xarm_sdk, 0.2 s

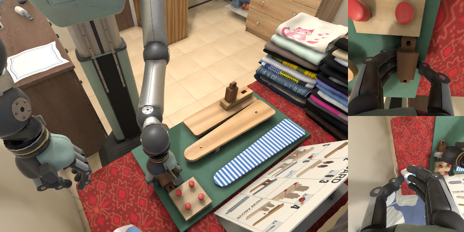R 585 -172 294, 0 1 -100, -16 99 1, 6, tips 0 -13 145, 23 11 146, 0 11 146, -23 11 146. L 548 35 33, 0 0 -100, 14 -99 0, 35, tips 0 28 145, 23 -25 147, 0 -25 146, -23 -24 147. Camera 868 -22 730, -61 22 -76, 41 91 -6
right.set_servo_cartesian([584.6, -172.4, 293.8, 179.7, -0.1, -171.0])
right.set_gripper_position(38)
right.move_thumb(0.0, -12.8, 144.7)
right.move_index(23.0, 10.6, 146.1)
right.move_middle(0.0, 10.6, 146.1)
right.move_ring(-23.0, 10.6, 146.1)
left.set_servo_cartesian([548.1, 35.4, 32.5, -179.9, 0.2, 8.3])
left.set_gripper_position(237)
left.move_thumb(0.0, 28.2, 144.8)
left.move_index(23.0, -24.8, 146.8)
left.move_middle(0.0, -24.8, 146.3)
left.move_ring(-23.0, -24.3, 146.9)

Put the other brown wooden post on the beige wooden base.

right.set_servo_cartesian([584.7, -172.5, 293.7, 179.7, -0.1, -171.0])
right.set_gripper_position(40)
right.move_thumb(0.0, -12.7, 144.8)
right.move_index(23.0, 10.9, 146.2)
right.move_middle(0.0, 10.9, 146.2)
right.move_ring(-23.0, 10.9, 146.2)
left.set_servo_cartesian([547.9, 35.2, 33.6, -179.9, 0.2, 8.3])
left.set_gripper_position(132)
left.move_thumb(0.0, 6.2, 137.2)
left.move_index(23.0, -11.8, 142.8)
left.move_middle(0.0, -12.8, 143.3)
left.move_ring(-23.0, -12.3, 142.9)
